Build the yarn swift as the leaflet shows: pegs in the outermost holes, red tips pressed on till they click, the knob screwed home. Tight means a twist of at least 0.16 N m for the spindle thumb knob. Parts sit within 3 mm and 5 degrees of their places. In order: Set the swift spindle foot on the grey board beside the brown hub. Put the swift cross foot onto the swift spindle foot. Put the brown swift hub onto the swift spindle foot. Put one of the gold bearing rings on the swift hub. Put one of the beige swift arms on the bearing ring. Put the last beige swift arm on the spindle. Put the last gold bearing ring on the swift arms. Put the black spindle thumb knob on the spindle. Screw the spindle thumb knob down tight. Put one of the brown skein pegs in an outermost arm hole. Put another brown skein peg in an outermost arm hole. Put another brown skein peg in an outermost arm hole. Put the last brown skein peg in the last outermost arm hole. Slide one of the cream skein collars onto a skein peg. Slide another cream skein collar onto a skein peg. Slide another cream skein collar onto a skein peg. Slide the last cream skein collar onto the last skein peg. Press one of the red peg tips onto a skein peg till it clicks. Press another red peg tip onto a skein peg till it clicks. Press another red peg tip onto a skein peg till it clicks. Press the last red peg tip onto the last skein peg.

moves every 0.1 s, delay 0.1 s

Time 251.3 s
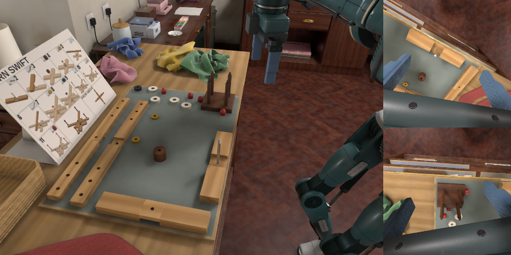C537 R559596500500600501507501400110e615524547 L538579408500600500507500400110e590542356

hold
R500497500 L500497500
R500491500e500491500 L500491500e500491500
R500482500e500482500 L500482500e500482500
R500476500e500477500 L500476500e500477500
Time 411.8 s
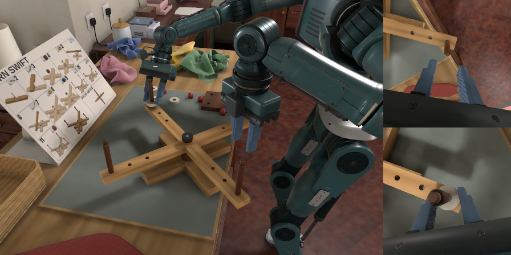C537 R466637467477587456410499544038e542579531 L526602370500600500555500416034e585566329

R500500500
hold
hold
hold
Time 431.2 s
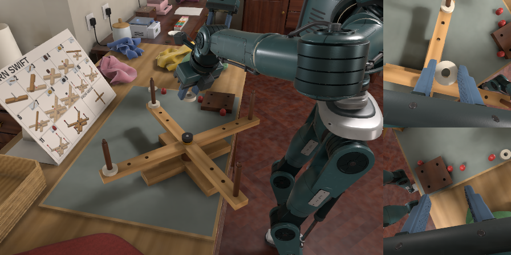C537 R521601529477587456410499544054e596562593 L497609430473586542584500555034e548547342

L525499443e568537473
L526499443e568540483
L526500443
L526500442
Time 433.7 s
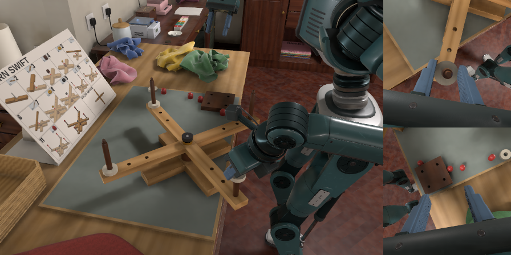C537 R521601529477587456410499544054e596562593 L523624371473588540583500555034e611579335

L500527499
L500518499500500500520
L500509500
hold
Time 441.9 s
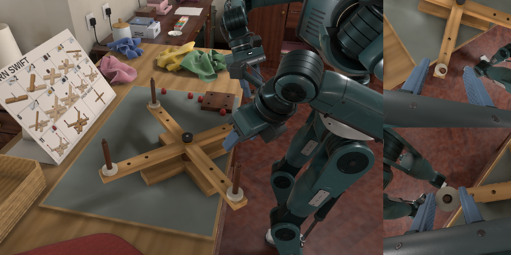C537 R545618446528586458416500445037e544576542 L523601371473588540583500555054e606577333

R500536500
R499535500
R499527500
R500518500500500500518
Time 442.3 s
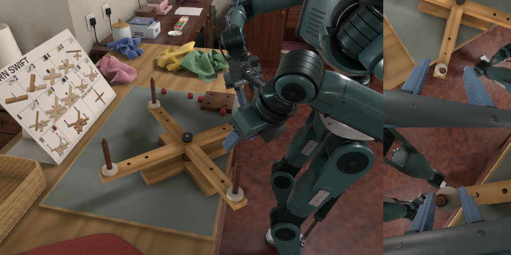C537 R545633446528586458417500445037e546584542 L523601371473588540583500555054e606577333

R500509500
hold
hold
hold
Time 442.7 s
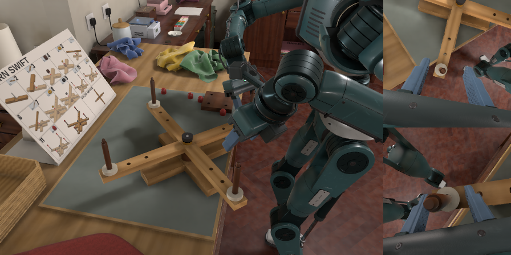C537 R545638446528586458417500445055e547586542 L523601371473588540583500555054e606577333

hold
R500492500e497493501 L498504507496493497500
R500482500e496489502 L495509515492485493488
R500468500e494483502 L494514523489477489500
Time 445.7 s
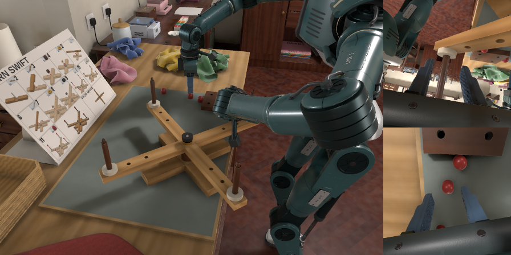C537 R498650514500600500503500400044e553574561 L540629438535561571410501544042e551562340

hold
hold
R500506499 L503500507500500501500
R501512499 L507500515
R501516499 L510500519499500501500
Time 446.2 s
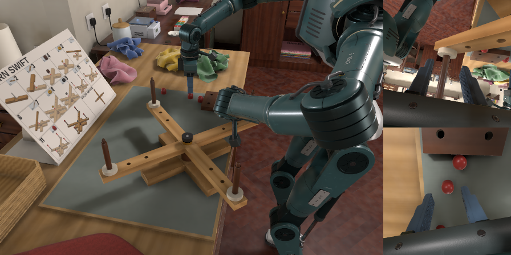C537 R498651513499600500503500400044e552575561 L540629439535561571410500544042e550562340

R500516500 L509500519
R500514500 L508500517
R500511500 L507500514
R500507499 L505500508
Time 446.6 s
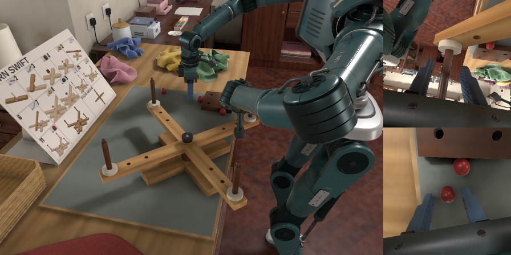C537 R498658513500600500503500400044e553578559 L544629447534562570410499544042e545562344

hold
hold
R500499500500500500460 L500500500500500500460
R500499500500500500460 L500500500500500500460
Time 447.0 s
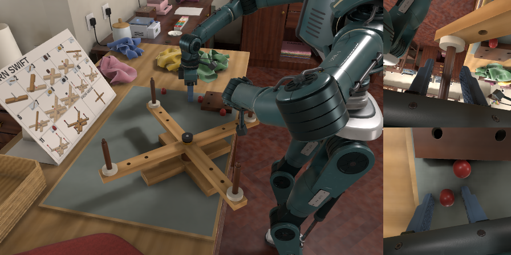C537 R498659513500600500503500400044e553579559 L545629449534562570410499544042e543562345

R500500501500500500460 L500500500500500500460
L500500500500500500467
R500500500
hold
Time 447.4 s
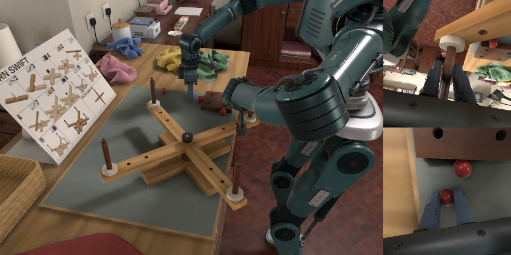C537 R498659513500600500503500400021e553579559 L545629449534562570410499544015e543562345

hold
hold
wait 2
R500492499 L499500500
R502483497500499500500 L499501500
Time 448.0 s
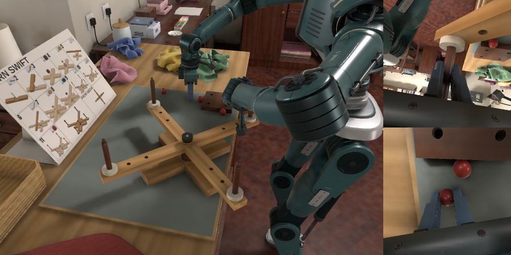C537 R498659513500600500503500400020e553579559 L545629449534562570410499544012e543562345

R507474490500494500500 L499501501
R515469481500488499500
R521466471501482500500e495480500 L499500501
R527467464501478500500 L499500502
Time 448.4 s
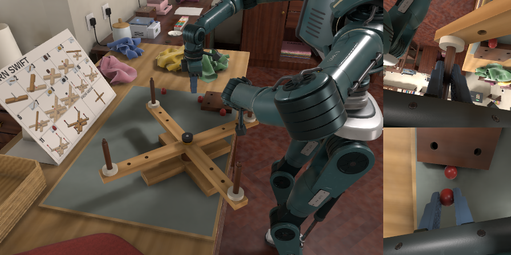C537 R502647507500600500516500401020e552575560 L545630449534562570410499544012e543563345

R530468460500476499500
R529469459500476499500
R529469459500476499500
R529468459500476499500 L500500500
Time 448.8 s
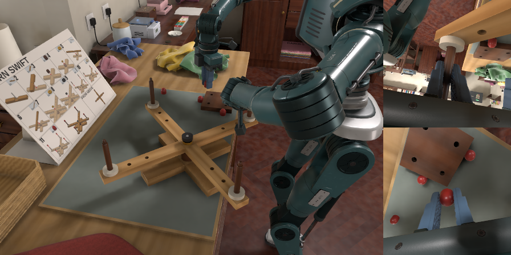C537 R514633490499600500549501413020e549568557 L545630450534562570410499544012e542563346

R529468459500476500500
R529468459500475500500e487482473
R530469460500475499500e487480470
R529469460500476499500 Le499499501
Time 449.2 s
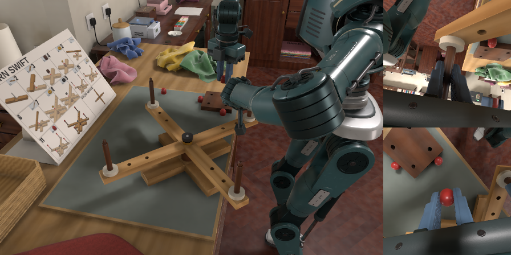C537 R526619472499600500577501436020e543561547 L545629450534562570410499544012e542562346

R529468459500476500500 L500500500
R529470460500476500500
R526480465500479499500
R520490471500483499500
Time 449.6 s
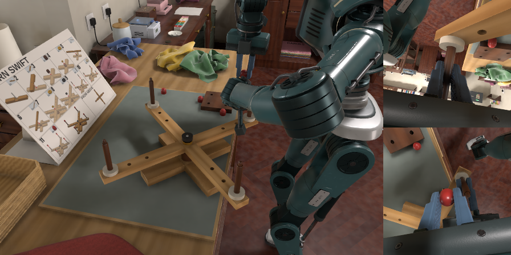C537 R539606455500600500594500467020e539553532 L545630450534562570410499544012e542562346

R512503482500490500500
R505511492499495500500
R502510498
hold
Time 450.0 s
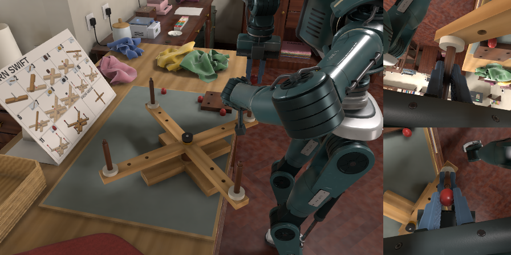C537 R543608448500600500598500480020e538553523 L545630450534562570410499544012e542562346

hold
hold
R499504500
R499508500500500501500
R499511500
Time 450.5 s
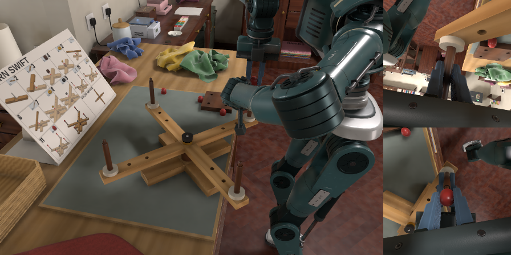C537 R543609448500600500598500480020e538554523 L545630450534562570410499544012e542562346

R500510500
R500508500
R500506500
R500505500
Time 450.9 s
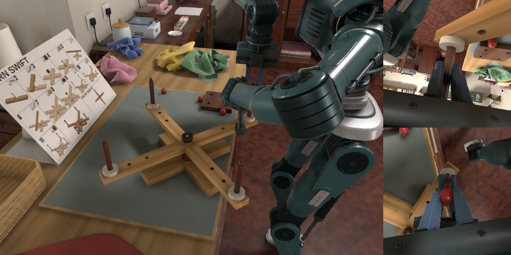C537 R543613448499600500598501480020e538556523 L545630450534562570410499544012e542562346

R500505500
R500506500 L500499500
R500508500 L500498500
R500510500 L500497500
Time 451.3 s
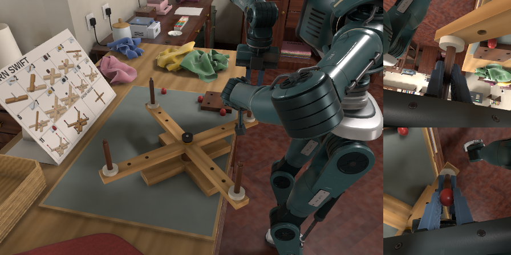C537 R543615448499600500598501480020e538557523 L545630450534563570410500544012e542562346

R500511500 L500496500
R500509500 L500495500
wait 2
R499504501 L499496501
R499501501 L499498501
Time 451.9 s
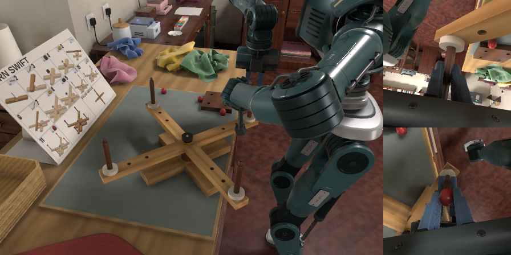C537 R543616448499600500598500480020e538558523 L545630450534563570410500544012e542562346

R500499500 L500500500
R500498499 L500501499
L500502499
hold
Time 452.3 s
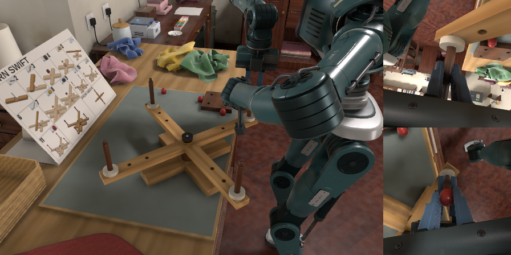C537 R543616448499600500598501480020e538558523 L545629450534562571410499544012e542562346

hold
L500501499
R501500499500500500516 L501501498499500500528
L501501499
hold
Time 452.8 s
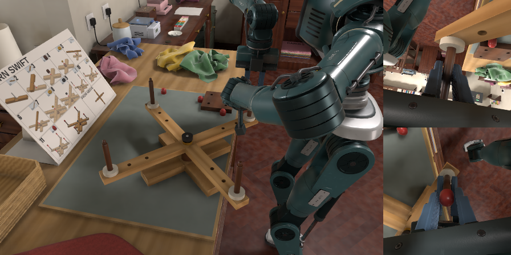C537 R543616448499600500598501480030e538558523 L545630450534562570410499544020e542562346

hold
hold
hold
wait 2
R499492500 L495500490
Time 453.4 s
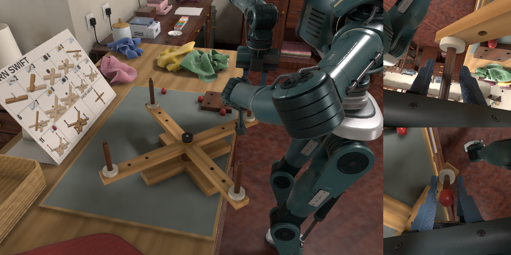C537 R543616448499600500598501480036e538558523 L545630450534563570410500544040e542562346

R497483501499500500500 L490500480
R489478504496500501500 L488500476
R479478508493500501506 L490497478
R464486514488500502500 L494485488500503500500
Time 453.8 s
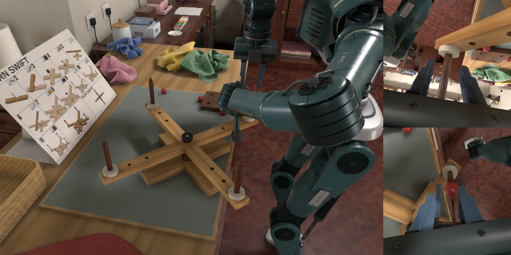C537 R540609449499600496598501480037e538556525 L541630442534563570410500544040e547562342

R452497518484500503500 L498470498498507501500
R446505520481500503500e512519546 L500460506496512502500
R445508520480500504500 L500458508495518503504
R445509521481500504500 L500467510494524505500e466480526
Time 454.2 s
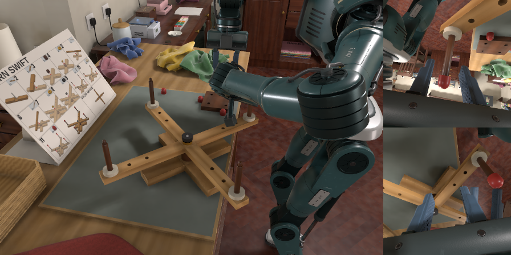C537 R520608457495596472598500480042e541560542 L540616441541566563417499556040e548558341

R444509521481500504500 L499479512493530506500
R444508521481500504500 L499488513493533507500
R444508521481500504500 L498492514494534508500
R445509520481500504500 L497496514495534510500
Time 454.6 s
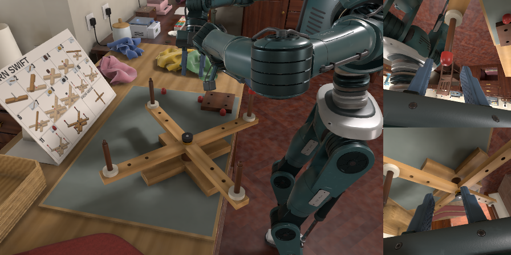C537 R496612466490584447598500480042e548571553 L540608446556575534449500586044e532551355

R448512519482501504500 L495499513496535510500
R454521517484501504500 L494503514498535510500
R461530514486500503500 L494506515499534511500e482491548
R472533509490500502500 L493513515501534511500e486495546
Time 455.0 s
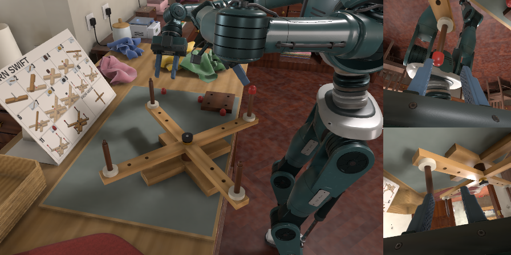C537 R475620475485568428598500480042e549582551 L537608452553585501499500600044e519546377

R482529505493500502500 L492519515502534510500e489500542
R491517501 L492525516504534509500e491506538
R497507499 L492529517505534509500e494508536
L492531519507535509500
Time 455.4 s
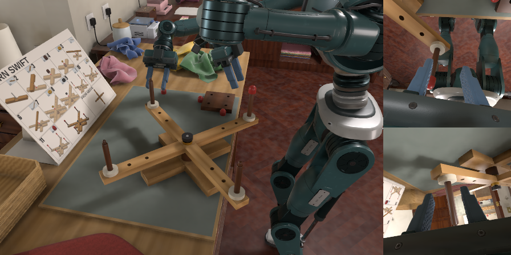C537 R469630478484562423598500480042e549588543 L534616459535592481548500588044e514546395

L492531519508535508500
L491530520509534507500
L492531520509534506500
L493531521510534505500
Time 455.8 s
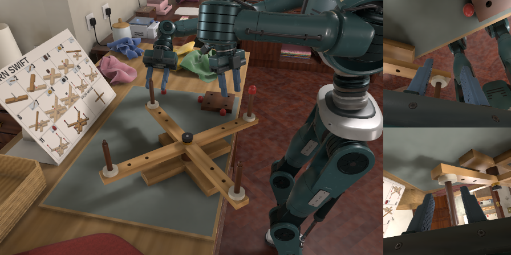C537 R468630477484562423598501480042e548589543 L531630468514597480585499552044e513551408

L493531522511534504500
L494530522511534503500
L495529521511533501500e501514508
L496525518509528500500e501513505
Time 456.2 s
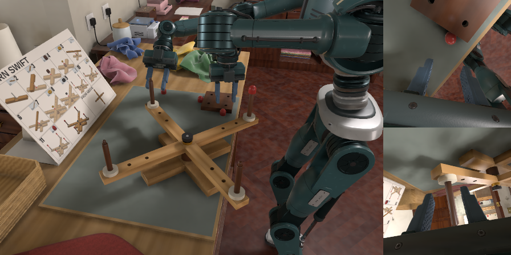C537 R469630477484562423598501480042e548589543 L528643477501600491600499504044e513559414

R500500500 L497519514507521500500e501513502
L499510508505512500500e500506499
Re499498501 L499503503e500501499
hold
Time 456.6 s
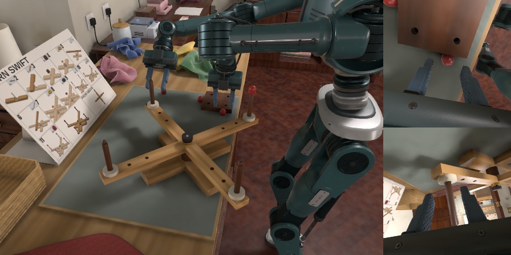C537 R469630477484562423598500480042e548589542 L527650482500600500597500477044e514563415

L500499500500500500500
hold
R500500498 L500501500
R500501492 L500506500
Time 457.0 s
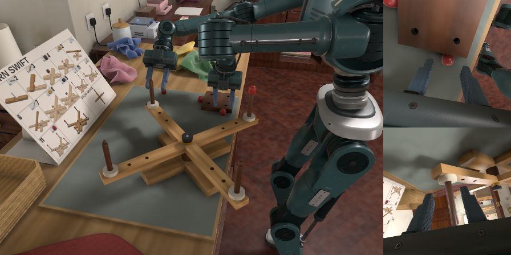C537 R468630477484562423598501480042e548588543 L527650482500600500597500477044e514563415

R499502485 L500512499
R497502480501501499500 L500515499
R496501478 L500516500
R497500481 L500515500
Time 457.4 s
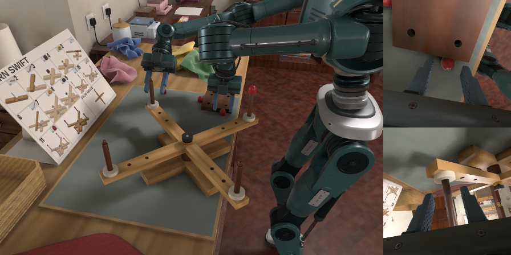C537 R468630471484562424598500479042e547588539 L527655482500600500597500477044e514566416

R497500485 L500512500
R498500491 L500507500
hold
hold
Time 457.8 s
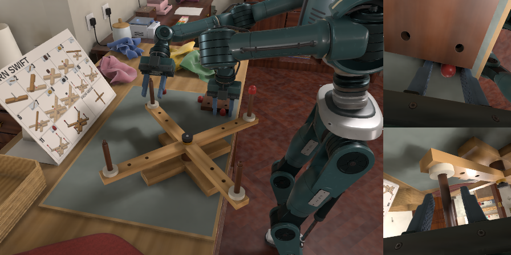C537 R467630465484563424598500479042e545587533 L527659482500600500597500477044e514569417

R500500500500500500460 L500500500500500500460
R500500500500500500460 L500500500500500500460
R500500500500500500462 L500500500500500500462
hold
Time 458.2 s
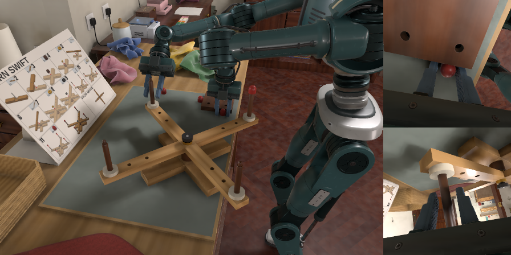C537 R467630465484563424598500479024e545587533 L527659482500600500597500477025e514569417

hold
hold
hold
hold
L500491500
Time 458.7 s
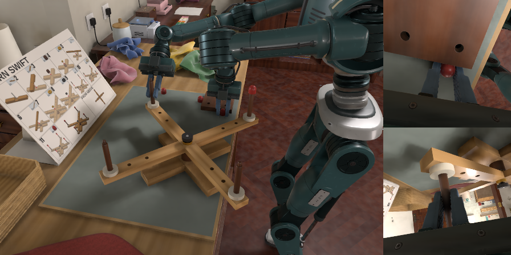C537 R467630465484563424598500479012e545587533 L527659482500600500597500477021e514569417

L499480500
L498466499
L496454498
L494445498
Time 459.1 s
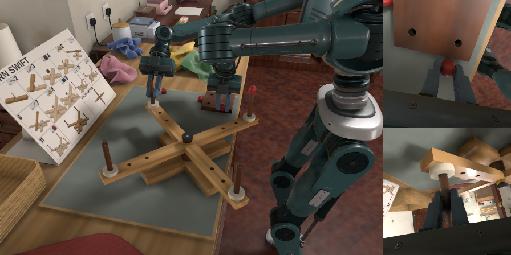C537 R467630465484563424598500479012e545587533 L527651482500600500597500477021e514564415

L491441497
L488441497
L483444495e503467488
L473451492
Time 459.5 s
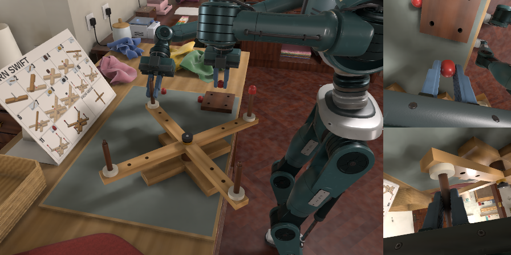C537 R467630465484563424598500479012e545587533 L523626480500600501597500477021e513551409

L463458490500499500500
L455464488
L451467487499499500500
L449470487
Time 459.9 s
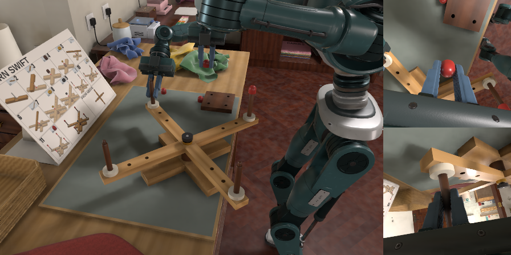C537 R467630465484563424598500479012e545587533 L508608476500600501598500478021e515542402

L447475486500499500500
L445486485
L444498485
R500500500 L449513487500499501500
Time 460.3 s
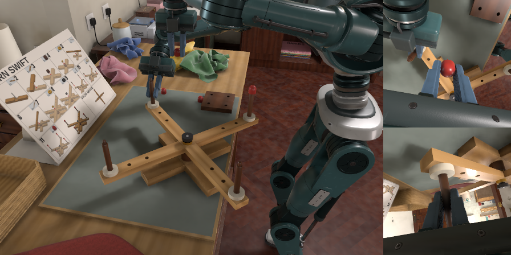C537 R467630465484563424598500479012e545587533 L485597470501600501598499479021e515540402

L458523489
L473526493
L487523497
L496515500
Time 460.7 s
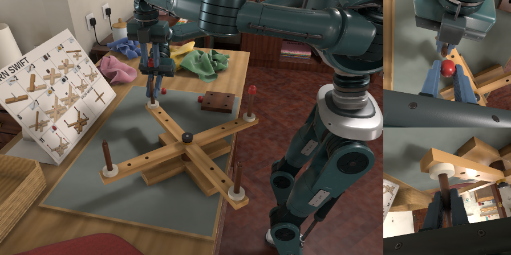C537 R467630465484563424598500479012e545587533 L467605465501600501598499480021e514546406

hold
hold
hold
L501505500
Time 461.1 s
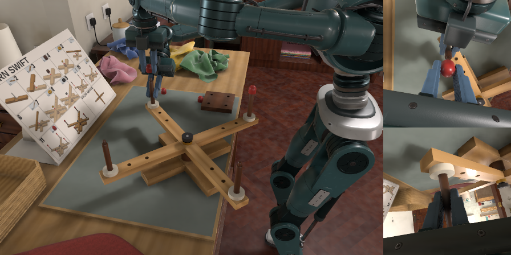C537 R467630465484563424598500479012e545587533 L466608465500600500598500480021e513548407

L501509501
L501512501501500500500
L500511501
L500508500
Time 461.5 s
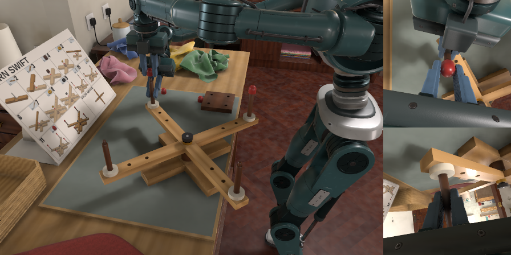C537 R467630465484563424598500479012e545587533 L467612465500600501598500480021e513550407

L500506500
L500505500
L500505500
R500499499 L500506500
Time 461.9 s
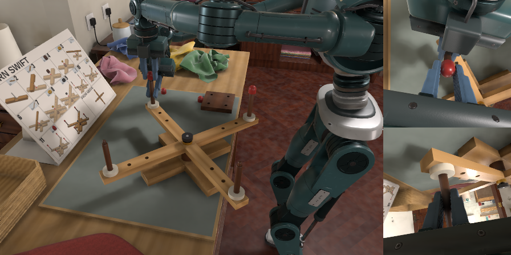C537 R467631465484563424598500479012e545587533 L467615465500600501598500480021e513551406

R500498499 L500508500
R500496499 L500510500
R500495499 L500511500
R500494499 L500510500
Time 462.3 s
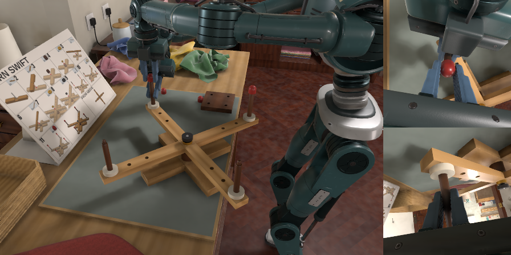C537 R467631465484563424598499479012e545588533 L467617465500600501598500480021e513552407

R500494499
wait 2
R500495499 L500503500
R500496499 L500500500
R500498499 L500498500
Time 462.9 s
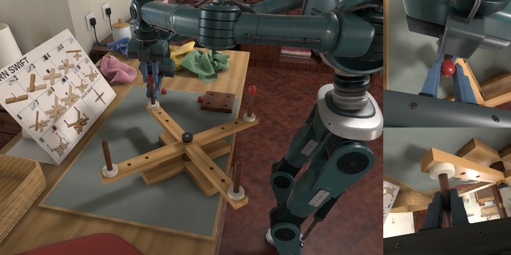C537 R467631465484563424598499479012e545587533 L467617465500600501598500480021e513553407

R500500499 L500497500
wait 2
R500501500 L500500501
L499501500
R499500499
